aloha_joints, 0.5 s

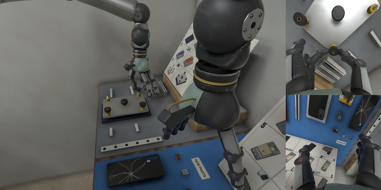R joints 119 46 -124 133 -68 6 81, 398 -220 193, 0 0 -100, 0 100 0, 126, tips 0 -75 145, 23 74 147, 0 74 147, -23 74 147. L joints 92 34 -114 82 -71 12 64, 547 239 78, -14 -4 -99, -28 96 0, 21, tips 0 21 145, 23 -79 145, 0 -17 146, -23 -79 145. Torso joints 763. Base. Camera 188 -349 464, 46 71 -53, 82 -57 -5
[1.606, 0.600, -1.995, 1.435, -1.234, 0.216, 1.119, 0.16, 0.000, 0.021, 0.145, 0.023, -0.079, 0.145, 0.000, -0.017, 0.146, -0.023, -0.079, 0.145, 2.077, 0.811, -2.164, 2.314, -1.187, 0.111, 1.422, 1.00, 0.000, -0.075, 0.145, 0.023, 0.074, 0.147, 0.000, 0.074, 0.147, -0.023, 0.074, 0.147, 0.763, 0.000, 0.000, 0.000]

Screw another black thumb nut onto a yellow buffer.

[1.598, 0.600, -1.996, 1.432, -1.228, 0.211, 1.117, 0.04, 0.000, 0.016, 0.143, 0.023, -0.084, 0.142, 0.000, -0.011, 0.144, -0.023, -0.084, 0.142, 2.076, 0.811, -2.164, 2.314, -1.187, 0.111, 1.422, 1.00, 0.000, -0.075, 0.145, 0.023, 0.074, 0.147, 0.000, 0.074, 0.147, -0.023, 0.074, 0.147, 0.763, 0.000, 0.000, 0.000]
